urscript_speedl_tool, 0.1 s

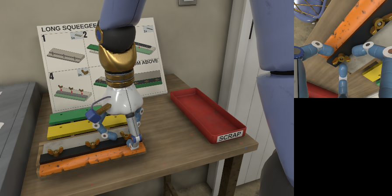R -60 330 418, 0 100 0, -49 0 87, 39, tips 0 -28 132, 23 13 132, -24 14 133. Base. Camera 381, -1 46 89, 100 2 0

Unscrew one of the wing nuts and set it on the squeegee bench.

speedl(in_tool([0.002, 0.002, 0.004, 0.00, 0.01, 2.07]), a=5)
rq_move(185)
set_thumb([0.000, 0.000, 0.000])
set_index([0.000, 0.000, 0.000])
set_middle([0.000, 0.000, 0.000])
set_base([0.000, 0.000, 0.00])
